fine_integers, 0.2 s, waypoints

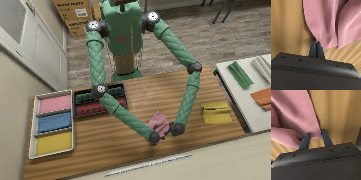R 976 20 14, -6 0 -100, 100 -1 -6, 40. L 937 212 25, -17 0 -99, -99 1 17, 4. Base. Camera 1075 -143 1272, -42 11 -90, 23 97 1
97624,1964,1379,-22028,-21802,696,3959,93731,21198,2501,21193,-21437,-1817,357,0,0,0

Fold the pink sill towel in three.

97509,1959,1091,-21967,-21742,866,2955,93743,21214,2504,21186,-21435,-1827,469,0,0,1
